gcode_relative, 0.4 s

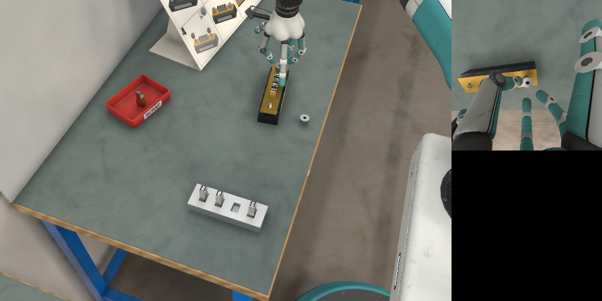R 499 -512 950, 0 0 -100, -82 -57 0, 35, tips 0 -25 147, 112 -36 130, 16 21 147, -15 21 147, -113 -37 129. Base. Camera 305 443 1783, 21 -57 -80, -94 -35 0

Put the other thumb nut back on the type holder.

G91 G1 X-3.4 Y4.5 Z0.4 A-0.4 B-0.1 C6.3 S34.4
